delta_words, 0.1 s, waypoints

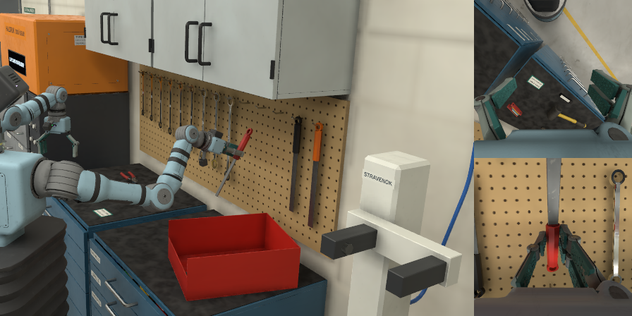R 22 506 1878, 73 38 57, -60 -4 80, 23. L -649 576 1980, 0 100 0, -98 0 19, 120. Camera 857, 1 27 96, 100 -5 0

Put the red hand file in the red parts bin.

R right 14 down 54 near 58 tipnear 10 cw 4 tipleft 15 close 22 L right 0 tipaway 0
